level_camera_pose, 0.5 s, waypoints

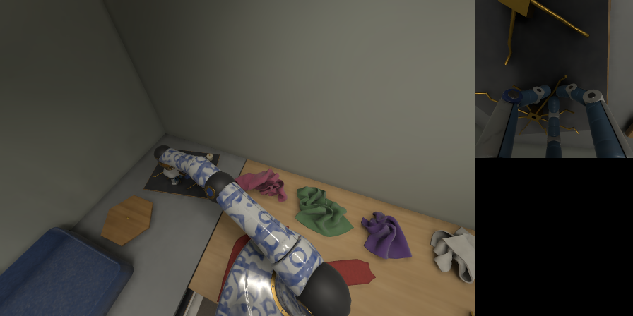R -329 760 457, -9 99 14, -84 0 -54, 10, tips 0 -15 144, 11 7 144, -10 6 143. Base. Head 20 52. Camera 1609, 0 79 61, 100 0 0
R418690364491599514416500446010t500500500i500500500m500500500 B500500500 E500500

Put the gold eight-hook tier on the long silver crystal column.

R418690364491598515416500446004t500505502i498498503m502499503
